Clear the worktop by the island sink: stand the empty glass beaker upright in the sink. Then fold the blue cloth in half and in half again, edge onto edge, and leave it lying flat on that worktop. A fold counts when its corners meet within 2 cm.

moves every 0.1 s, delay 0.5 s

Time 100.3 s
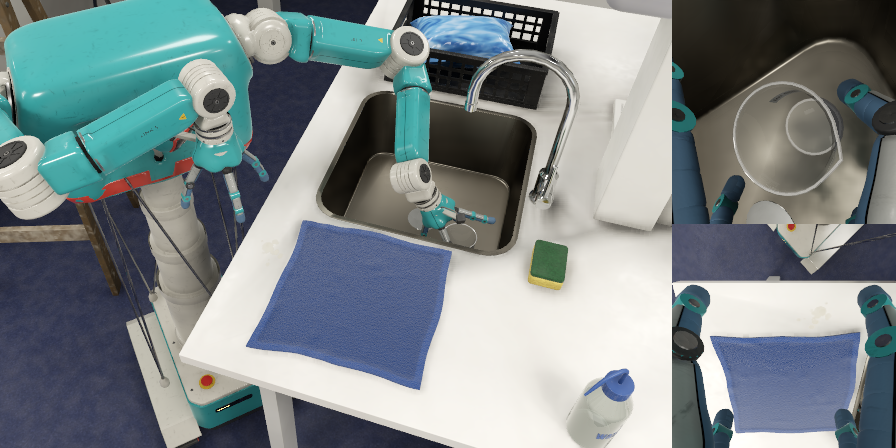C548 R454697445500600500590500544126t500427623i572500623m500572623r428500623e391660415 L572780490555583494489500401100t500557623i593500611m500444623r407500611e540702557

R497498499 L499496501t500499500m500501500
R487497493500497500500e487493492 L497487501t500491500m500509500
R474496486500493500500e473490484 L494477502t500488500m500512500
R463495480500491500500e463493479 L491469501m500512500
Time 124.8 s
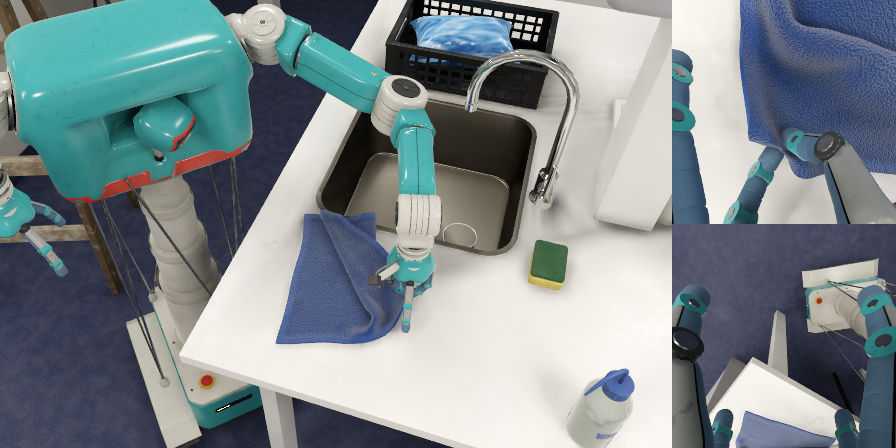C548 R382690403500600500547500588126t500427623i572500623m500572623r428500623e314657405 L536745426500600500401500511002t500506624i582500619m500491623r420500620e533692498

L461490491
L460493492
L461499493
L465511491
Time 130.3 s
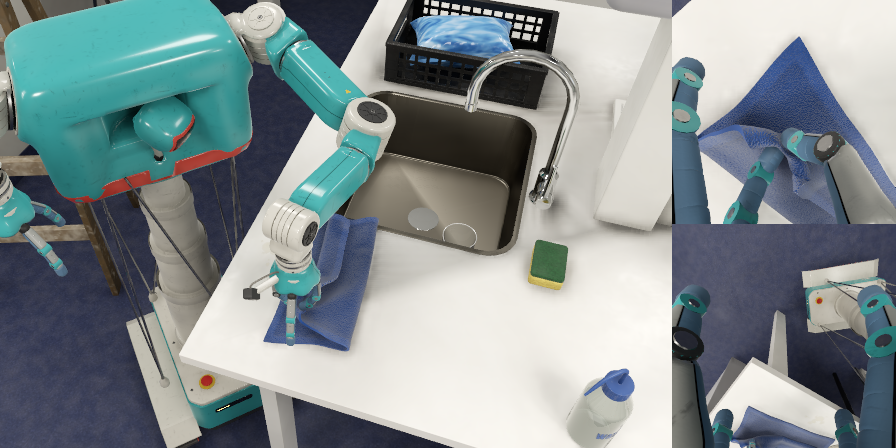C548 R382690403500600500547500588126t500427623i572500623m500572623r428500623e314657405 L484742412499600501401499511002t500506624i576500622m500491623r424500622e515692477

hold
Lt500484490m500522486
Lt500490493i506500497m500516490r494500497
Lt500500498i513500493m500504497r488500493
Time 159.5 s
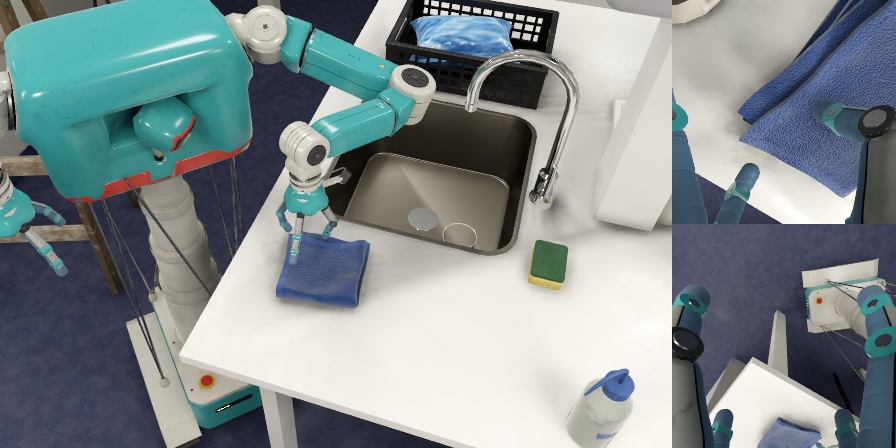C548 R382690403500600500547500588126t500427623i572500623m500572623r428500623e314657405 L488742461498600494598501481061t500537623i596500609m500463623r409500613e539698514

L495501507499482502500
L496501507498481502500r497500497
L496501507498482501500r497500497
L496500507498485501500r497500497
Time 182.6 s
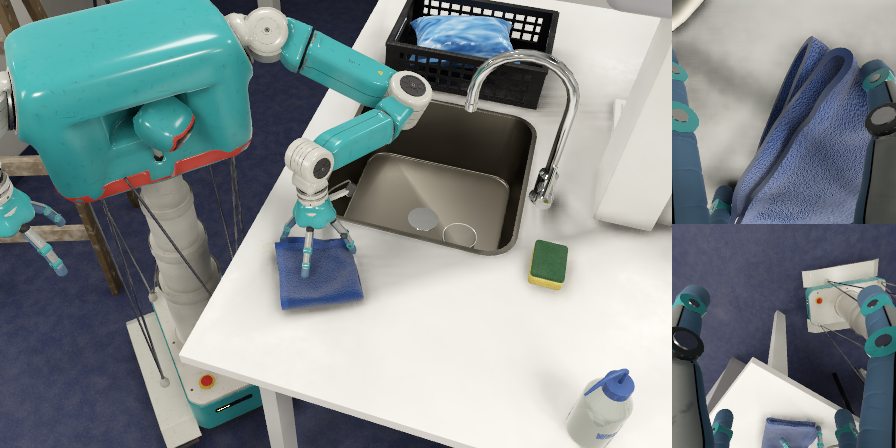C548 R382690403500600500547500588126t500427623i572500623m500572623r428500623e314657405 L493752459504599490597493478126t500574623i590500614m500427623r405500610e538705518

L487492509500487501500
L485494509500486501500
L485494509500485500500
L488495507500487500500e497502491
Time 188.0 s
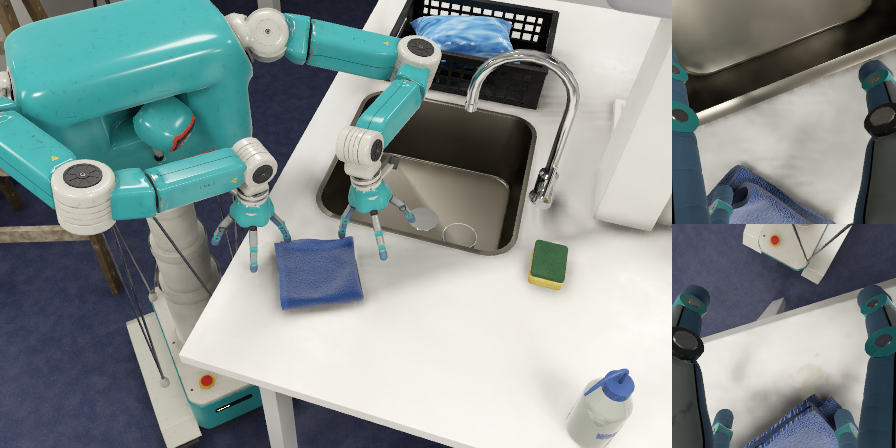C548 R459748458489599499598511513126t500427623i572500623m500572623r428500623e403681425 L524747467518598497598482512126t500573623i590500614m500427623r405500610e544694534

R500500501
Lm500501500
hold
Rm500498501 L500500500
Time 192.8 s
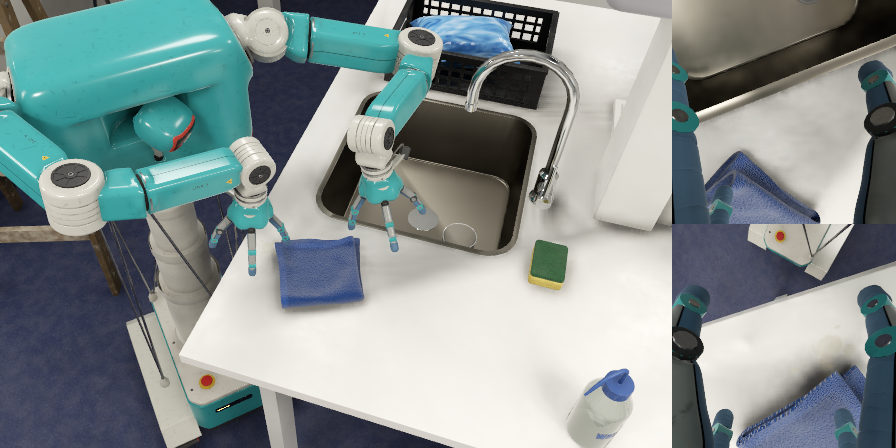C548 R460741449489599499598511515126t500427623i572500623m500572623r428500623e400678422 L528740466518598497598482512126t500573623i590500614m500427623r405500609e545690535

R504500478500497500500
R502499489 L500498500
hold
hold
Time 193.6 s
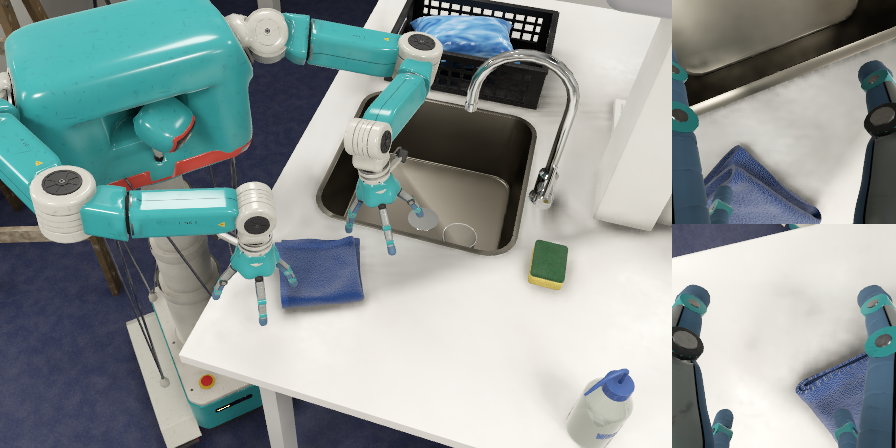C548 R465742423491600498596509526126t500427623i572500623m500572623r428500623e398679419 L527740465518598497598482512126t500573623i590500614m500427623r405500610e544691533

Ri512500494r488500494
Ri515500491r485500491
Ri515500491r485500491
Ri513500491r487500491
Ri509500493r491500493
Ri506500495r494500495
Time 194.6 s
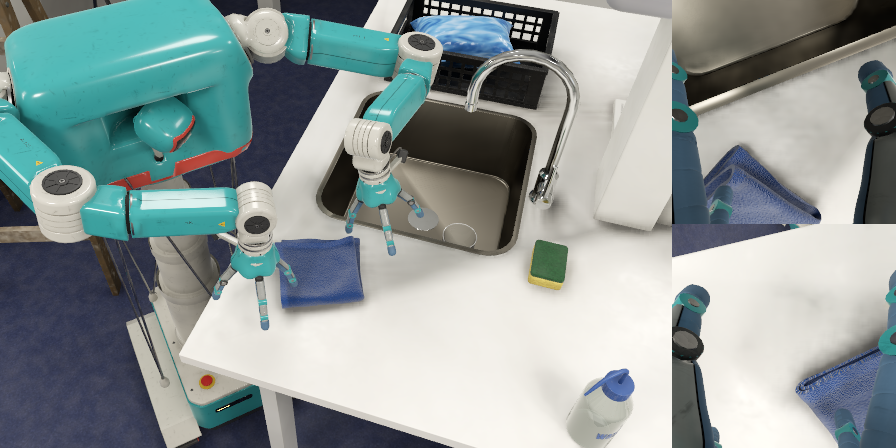C548 R465742423491600498596509526126t500427623i592500612m500572623r408500612e398679419 L527740465518598497598482512126t500573623i590500613m500427623r405500610e544691533

R500496528499511488500t500510499m500490499
R500496531500512486500t500507499m500490499
R500496532501513485500t500505500m500490500
R500497533500513485500t500505500m500488500
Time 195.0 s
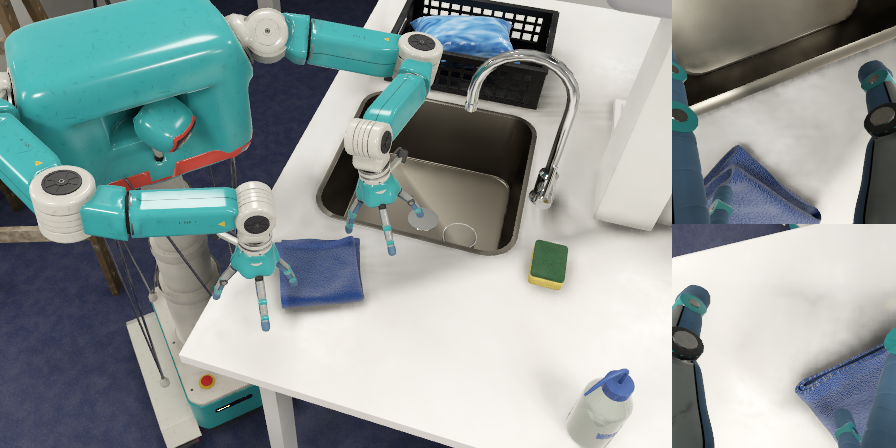C548 R465742424492600498596508526126t500429623i597500608m500571624r403500608e398679419 L527740465518598497598482512126t500573623i591500613m500427623r405500610e544691533

R500497533500513486500t500505500m500488500e497499498
R500497533500513486500t500507500m500488500e500498500
R500497532500513486500t500508500m500488500
R500498532500513486500t500508500m500488500
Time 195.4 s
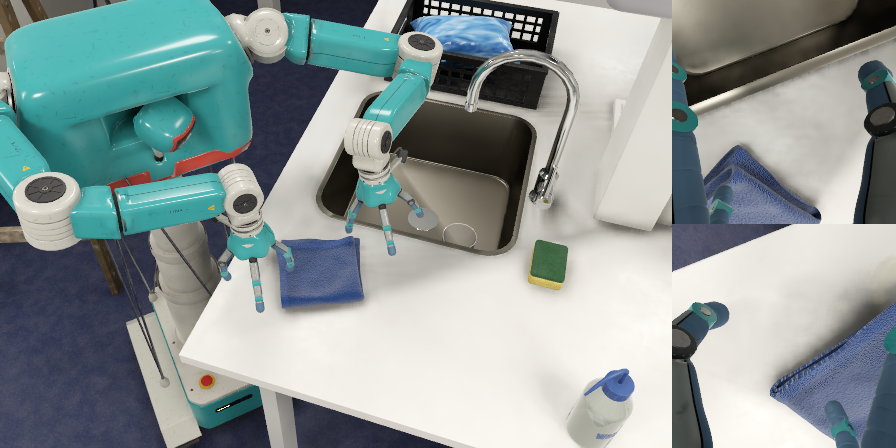C548 R466741436511599497599489509098t500444623i597500608m500555623r403500608e392678414 L527740465518598497598482512126t500573623i591500613m500427623r405500610e544691533

R502498531500513486500t500508500m500488500
R503502527500511487500t500508500m500488500
R507509519500508491500t500511500m500488500
R510515510500505494500t500512500m500494500
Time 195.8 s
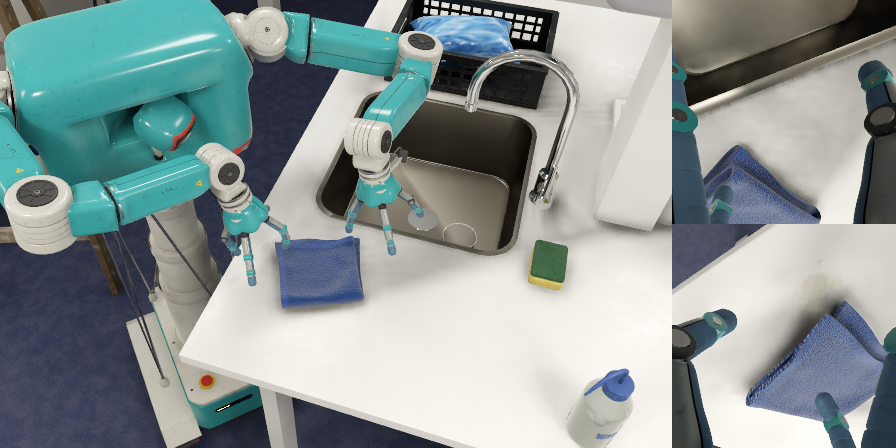C548 R466740448529595493595470493082t500449623i597500608m500544623r403500608e391678413 L527740465518598497598482512126t500573623i591500613m500427623r405500610e544691533

R511517502t500512500m500495500
R509514498t500512500
R505507498t500505498i499500501m500489496r501500501
R501501500t500501500i499500500m500499500r501500500
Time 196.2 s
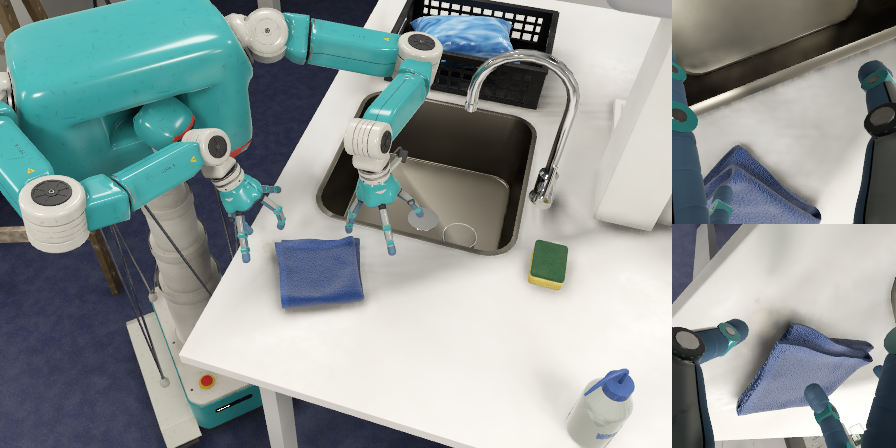C548 R468741462548587485583450476056t500460623i597500608m500529623r403500608e396683418 L527740465518598497598482512126t500573623i591500613m500427623r405500610e544691533

Rt500503499m500495498
Rt500512496i498500502m500487494r502500502
R500499500t500501500i502500498m500502500r498500498
R502499499500497500500t500499501i502500498m500506502r498500498
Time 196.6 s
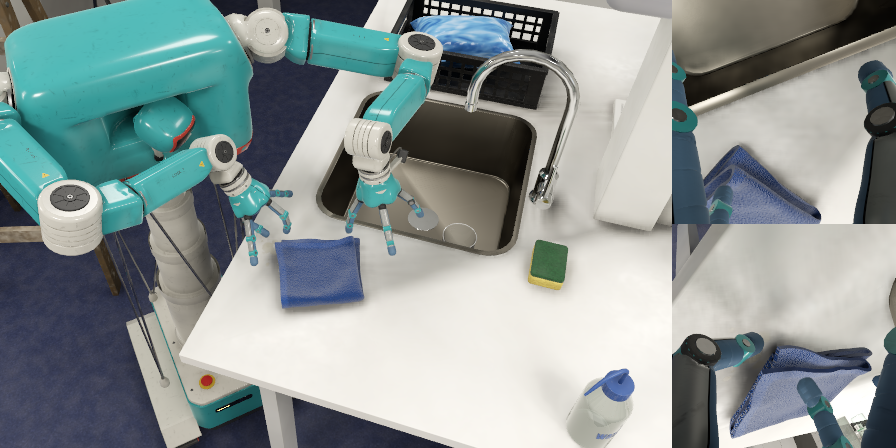C548 R472747462550585484581447473035t500475623i597500608m500523623r403500608e398688420 L527740465518598497598482512126t500573623i591500613m500427623r405500610e544691533

R504500499500494500500t500496503i503500497r497500497
R505500499500492500500i503500497r497500497
R505501499500492500500i502500498m500502501r498500498
R504502499500493500500
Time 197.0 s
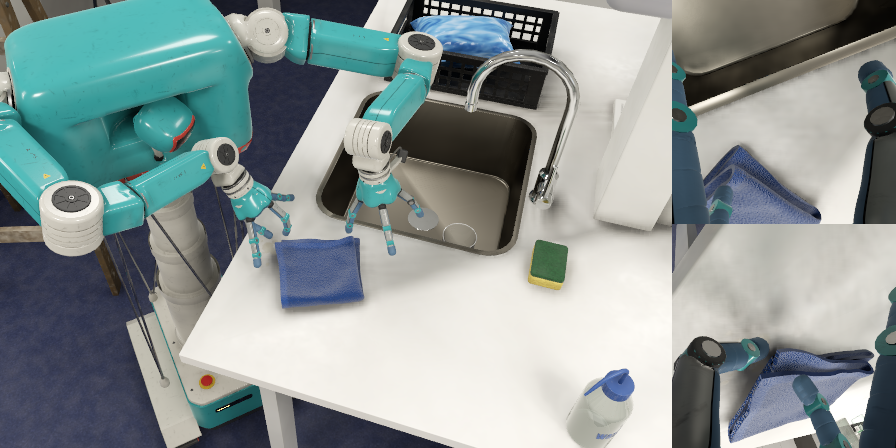C548 R473748463550585484581447473019t500481621i593500611m500514620r407500611e398688420 L527740465518598497598482512126t500573623i591500613m500427623r405500610e544691533

R503502499500495500500
R502502499i502500498r498500498
R500503500r498500498
R499503501i504500496r496500496 Li503500497
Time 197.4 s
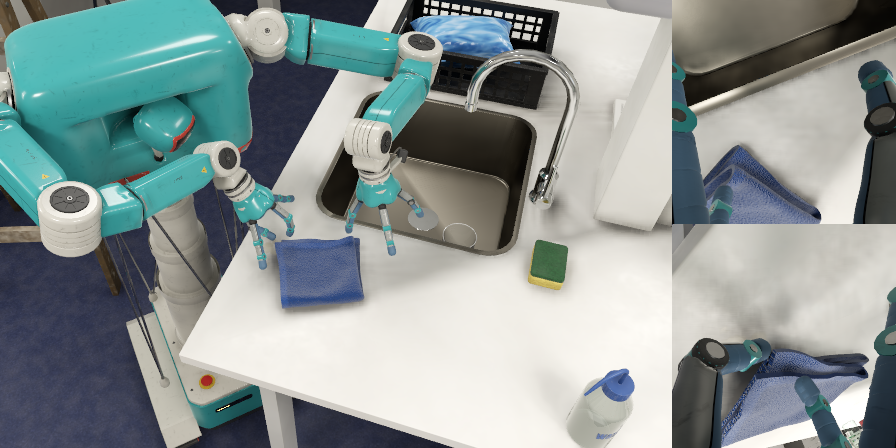C548 R474748462551585488583448481031t500478623i593500611m500522623r407500611e397687419 L527740465518598497598482512126t500573623i591500613m500427623r405500610e544691533

R499502501
R500499501t500499500
Li504500497
Rt500497501
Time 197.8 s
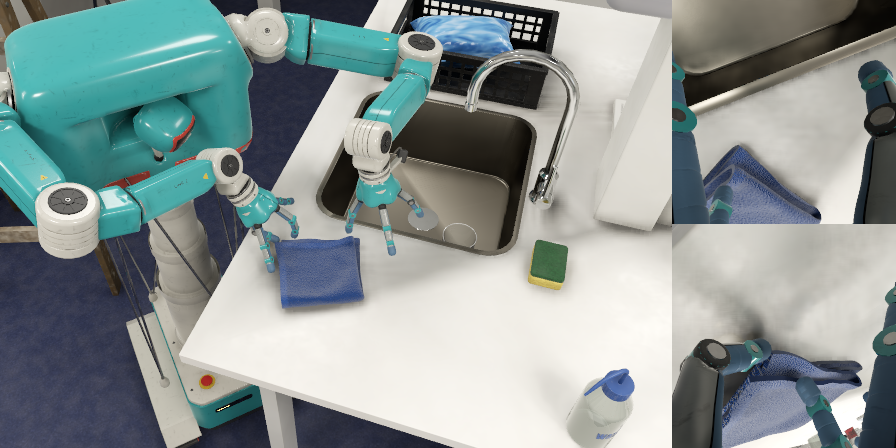C548 R476749461552585491584448486031t500478623i592500612m500522623r408500612e396688419 L527740465518598497598482512126t500573623i591500613m500427623r405500610e544691533

Rt500498501
Li503500497
Li503500497
hold
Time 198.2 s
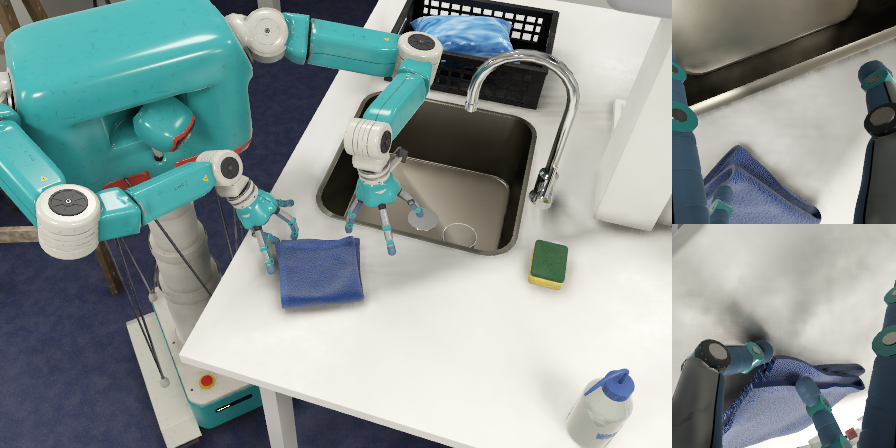C548 R475750461552585491584448486030t500480623i592500612m500522623r408500612e396688419 L527740465518598497598482512126t500573623i591500613m500427623r405500610e544691533

R501498499t500498501 Li502500498
R504498498
R506497497
R507496498t500498500 Li502500498
R507495499t500499500
R506495500t500501500 Li502500498
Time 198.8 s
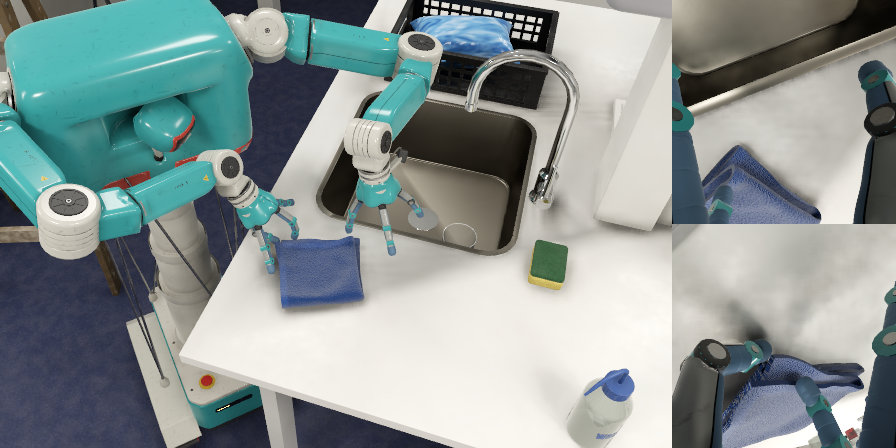C548 R476750461552585492584448486030t500479623i592500612m500522623r408500612e396688419 L527740465518598497598482512126t500573623i593500611m500427623r405500610e544691533

R504497500 Li502500498
Li502500498
hold
hold
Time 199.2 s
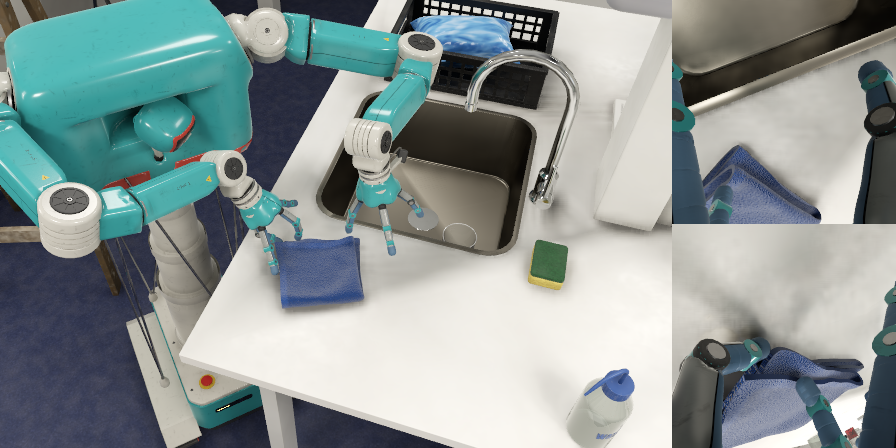C548 R478749460552585492584448485033t500476624i592500612m500522623r408500612e397688420 L527740465518598497598482512126t500573623i592500612m500427623r405500610e544691533

R501500501 Li504500497
R503502500
hold
Li503500497
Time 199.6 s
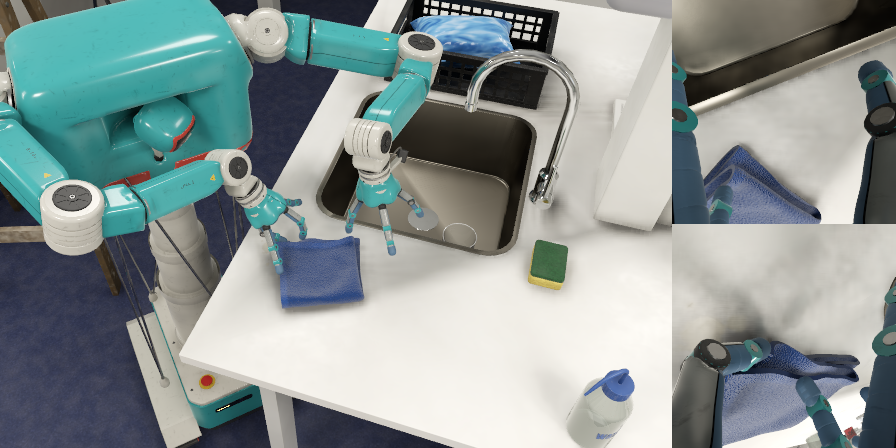C548 R480749460552585492584448485031t500478624i592500612m500522623r408500612e398687420 L527740465518598497598482512126t500573623i590500614m500427623r405500610e544691533

Li503500497
R500499501 Li503500497
R500499501499499500500 Li502500498
R497498502498496500500
R494498504497493500500
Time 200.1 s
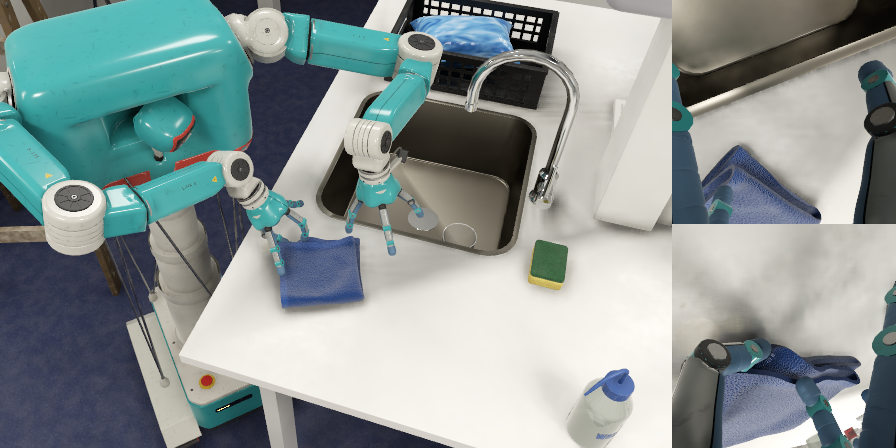C548 R481749460552585491584448485031t500478624i592500612m500522623r408500612e398688421 L527740465518598497598482512126t500573623i593500612m500427623r405500610e544691533

R493498504497492500500 Li502500498
R494498503497493500500 Li504500496
R496498502498496500500
hold
hold
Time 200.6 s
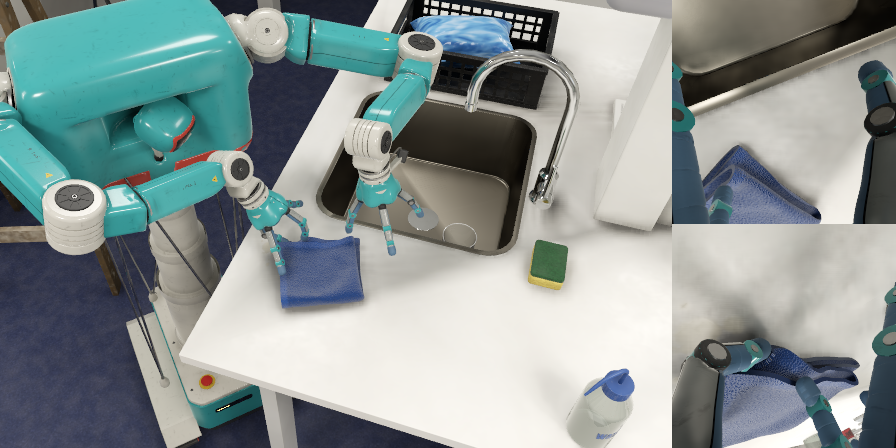C548 R480749460552585492584447490031t500478624i592500612m500522623r408500612e398687420 L527740465518598497598482512126t500573623i592500612m500427623r405500610e544691533

hold
Rt500506500m500495500
hold
Rt500507499m500495500
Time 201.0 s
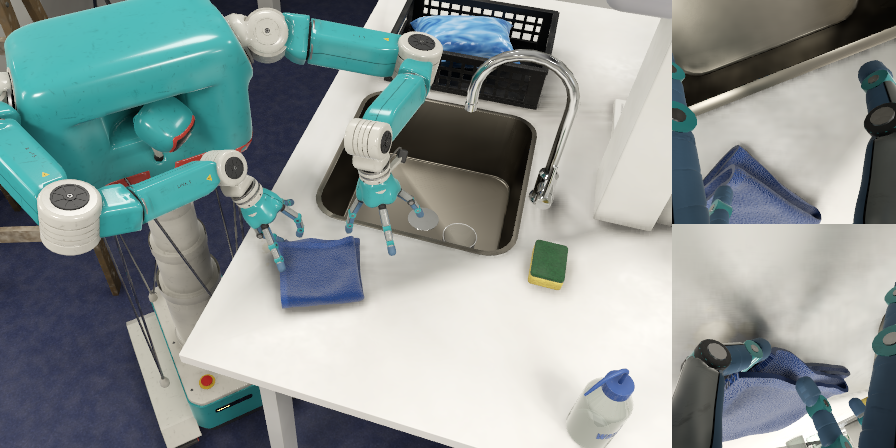C548 R478749461553585493585447499031t500478624i592500612m500522623r408500612e397686419 L527740465518598497598482512126t500573623i592500613m500427623r405500610e544691533

Rt500507499m500494499
Rt500506500m500494500
Rt500505500m500495500
Rt500505500m500495500
Rt500506500m500495500
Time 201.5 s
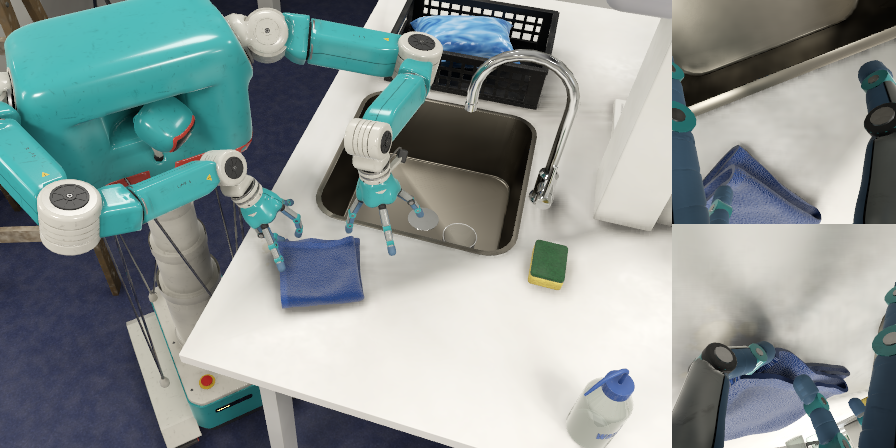C548 R478749461553585493585447499022t500483624i592500612m500518623r408500612e397686419 L527740465518598497598482512126t500573623i592500612m500427623r405500610e544691533

Rt500505500m500494500
Rt500505500m500495500
Rt500506500m500494500
Rt500506499m500493500
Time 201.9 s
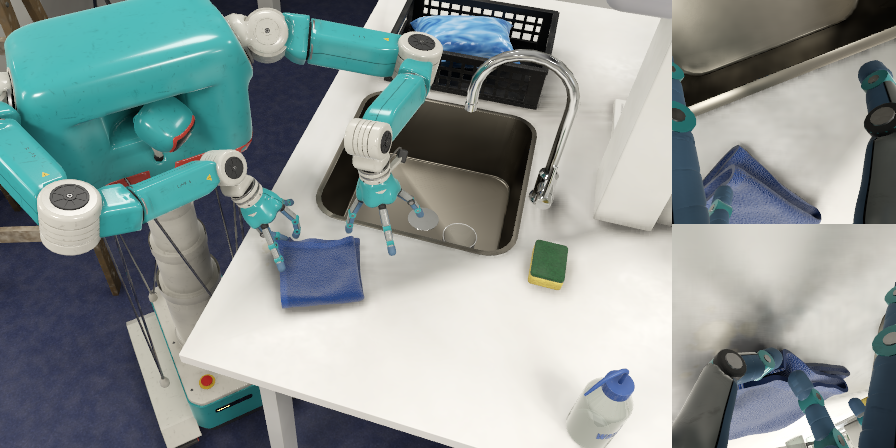C548 R478749461553585493585447498010t500490623i592500612m500513623r408500612e397686419 L527740465518598497598482512126t500573623i592500612m500427623r405500610e544691533

Rt500507499m500491501
Rt500505498m500490500
Rt500510495i503500497m500488493r497500497
Rt500512494i501500500m500482490r499500500
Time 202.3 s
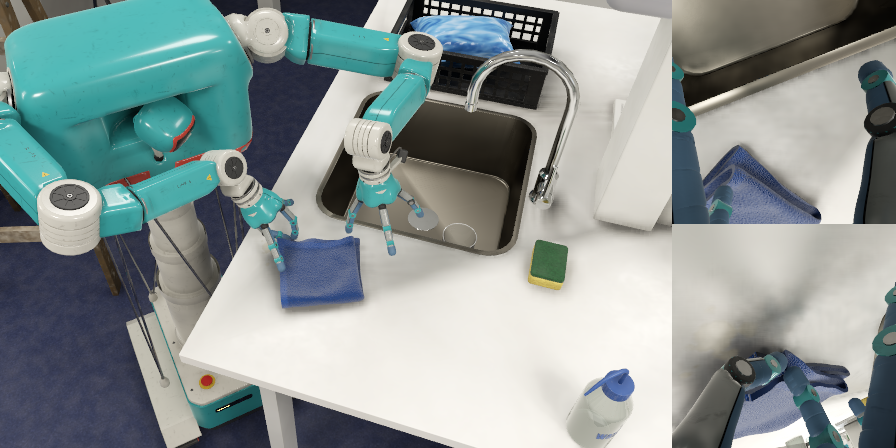C548 R478749461553585493585447498001t500494624i592500612m500509624r408500612e397686419 L527740465518598497598482512126t500573623i592500612m500427623r405500610e544691533

Rt500511494i497500502r503500502
Ri495500503r505500503
Ri495500504r505500504
Ri494500504r506500504
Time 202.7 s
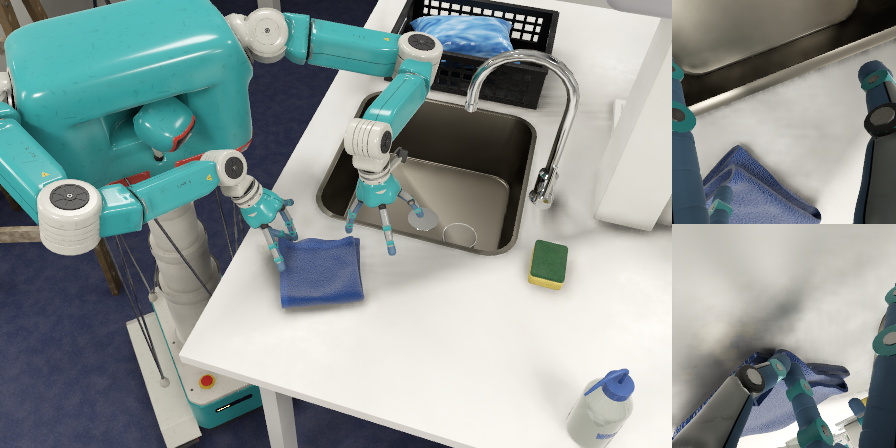C548 R478749461553585493585447498000t500498625i592500612m500506628r408500612e397686419 L527740465518598497598482512126t500573623i592500612m500427623r405500610e544691533

Ri494500504r506500504
R501495500500500501500
R504488500501501502500i495500503r505500503
R509485498504504503500i496500502r504500502
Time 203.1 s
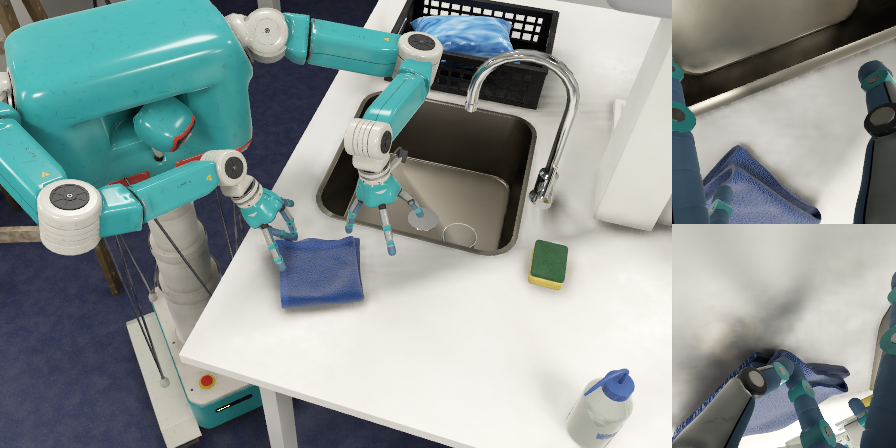C548 R478749461553585493585447498000t500500623i588500615m500508627r412500615e397686419 L527740465518598497598482512126t500573623i592500612m500427623r405500610e544691533

R516488496506508506500i496500502r504500502
R518491495507509507500
R515493497506507505500i497500501r503500501
R509495498504504503500i497500501r503500501
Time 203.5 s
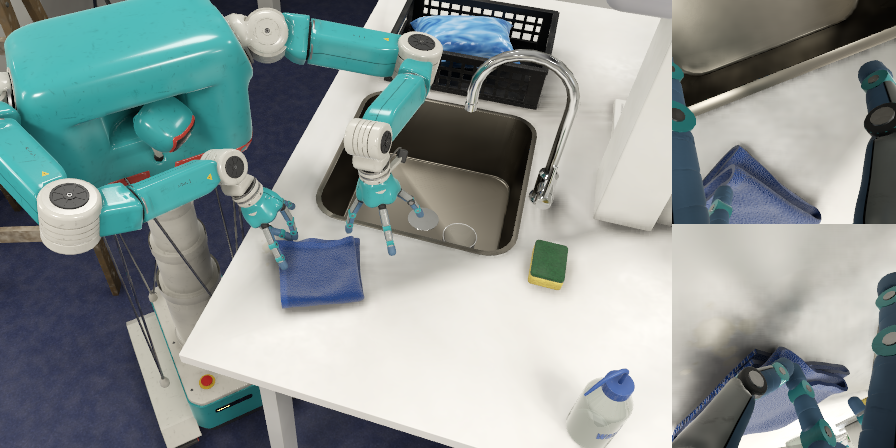C548 R479747461551586494586449498000t500501623i583500619m500508627r417500619e398685420 L527740465518598497598482512126t500573623i592500612m500427623r405500610e544691533

Rt500498500i500500499m500495496r500500499
Rt500497500i509500495r491500495
Ri514500492r486500492
R500499500500501500500i514500491r486500491
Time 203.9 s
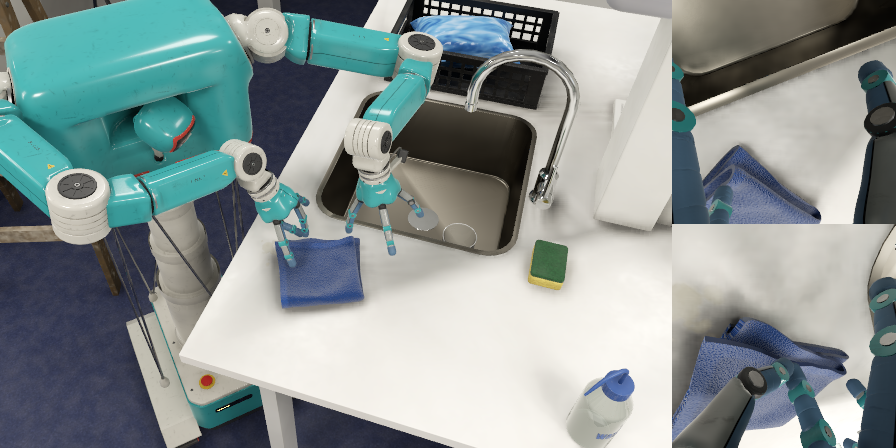C548 R485743459543590497589457483000t500501623i579500621m500508627r421500621e402684424 L527740465518598497598482512126t500573623i592500612m500427623r405500610e544691533

Rt500501499i510500493m500494497r490500493
Ri506500495m500494497r493500495
Ri504500497m500493496
hold
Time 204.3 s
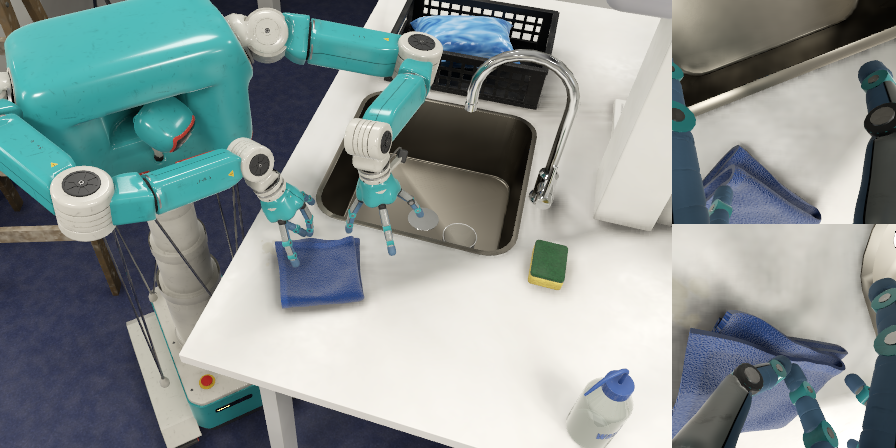C548 R486743459542591497589458482000t500497624i584500617m500508626r416500617e402684424 L527740465518598497598482512126t500573623i592500612m500427623r405500610e544691533

hold
Rt500501499
Ri499500501
hold
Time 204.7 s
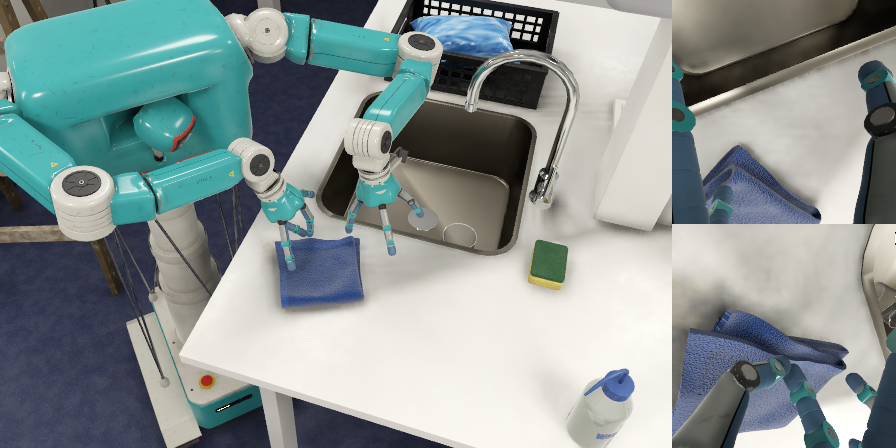C548 R486743459542591497589458481000t500497623i595500610m500507625r405500610e402684425 L527740465518598497598482512126t500573623i592500612m500427623r405500610e544691533

Rm500493496
Rt500502499i498500502r501500501
Ri498500502 Li502500498
Rt500502498r502500501
Ri499500500 Li504500496
Rr501500501
Ri499500500m500492496r504500503
R495499502499498500500t500500499i501500499m500494496r503500503
R486500503498494499500t500493500i504500496m500503498r501500500e494496492
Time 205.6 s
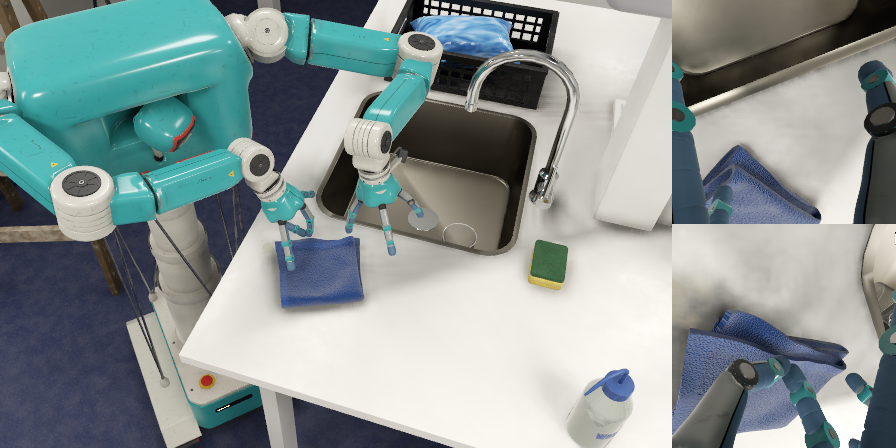C548 R486743459542591497589458481000t500497623i593500612m500507625r406500611e402684425 L527740465518598497598482512126t500573623i592500613m500427623r405500610e544691533

R479501504497492498500t500485501i506500495m500512499r496500496
R476503505497490498500t500483501m500515500r496500496
R479507505497491499500t500488501r496500497 Li502500498
R488512503498495499500i505500496
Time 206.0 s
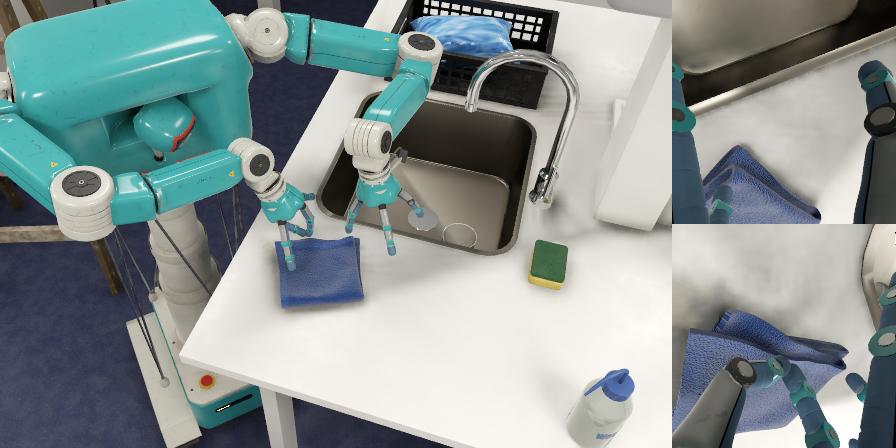C548 R486743459542591497589458481000t500497622i589500615m500506625r408500612e402684425 L527740465518598497598482512126t500573623i592500612m500427623r405500610e544691533

R496514502t500499500i506500495m500503500 Li504500496
R502512501500499500500i503500497r497500497
R507506500i502500498r497500497
R509502499t500501500i501500499m500499499
